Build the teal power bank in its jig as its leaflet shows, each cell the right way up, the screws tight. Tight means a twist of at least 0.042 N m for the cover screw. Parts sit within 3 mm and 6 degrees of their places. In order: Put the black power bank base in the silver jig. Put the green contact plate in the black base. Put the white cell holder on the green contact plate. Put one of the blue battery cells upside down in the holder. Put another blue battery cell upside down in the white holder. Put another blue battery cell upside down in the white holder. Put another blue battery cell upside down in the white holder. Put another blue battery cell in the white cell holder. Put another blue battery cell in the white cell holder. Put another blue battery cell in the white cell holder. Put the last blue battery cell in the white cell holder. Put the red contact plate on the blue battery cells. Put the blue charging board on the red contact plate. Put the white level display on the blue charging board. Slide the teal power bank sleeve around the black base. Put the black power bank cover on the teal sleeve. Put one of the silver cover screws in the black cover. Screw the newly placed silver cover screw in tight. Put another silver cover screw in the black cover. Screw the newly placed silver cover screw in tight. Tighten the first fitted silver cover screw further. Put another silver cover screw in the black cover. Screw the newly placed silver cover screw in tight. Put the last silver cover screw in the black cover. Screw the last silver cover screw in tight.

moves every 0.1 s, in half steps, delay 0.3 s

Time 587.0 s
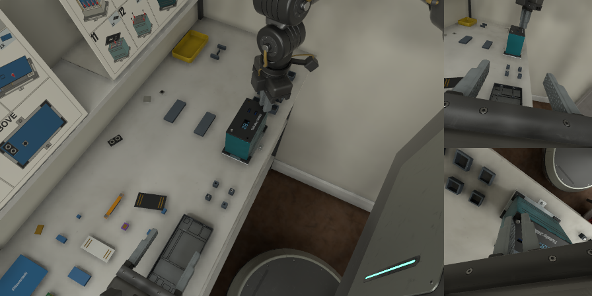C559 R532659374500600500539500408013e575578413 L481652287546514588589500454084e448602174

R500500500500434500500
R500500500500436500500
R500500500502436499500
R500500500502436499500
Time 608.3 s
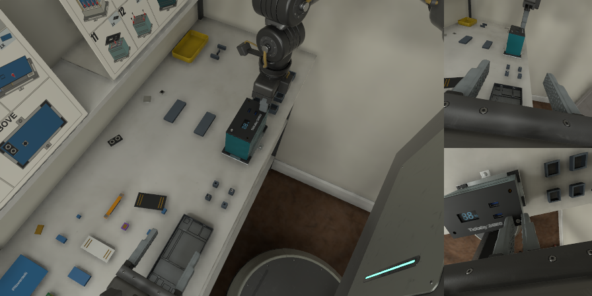C559 R531659374500600500541500591013e575578412 L481652287546514588589500454084e448602174

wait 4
R500500500500500500497
R500500500500500500497
R500500500500500500505
R500500500500500500505
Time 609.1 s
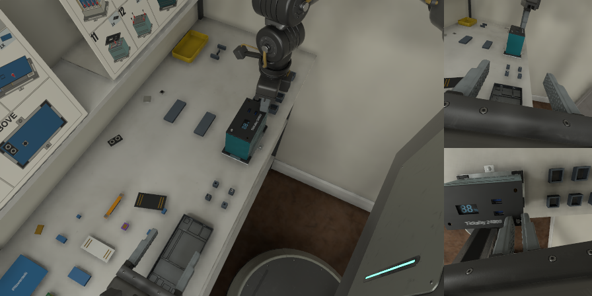C559 R531659374500600500531500595013e575578412 L481652287546514588589500454084e448602174

R502500499500500500505
R502500499500500500505
hold
hold
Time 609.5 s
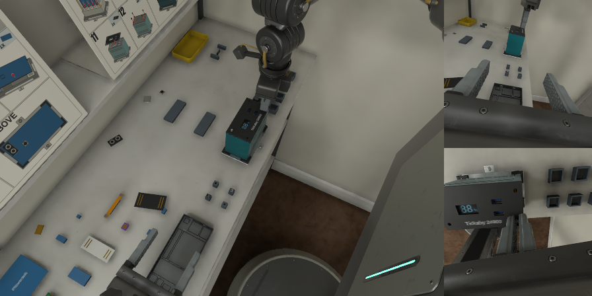C559 R531659374500600501531500595006e574578412 L481652287546514588589500454084e448602174

hold
hold
R500500500
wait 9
R500500500500514500500
R500500500500538500500
R500500500500558500500
R500500500501564502500
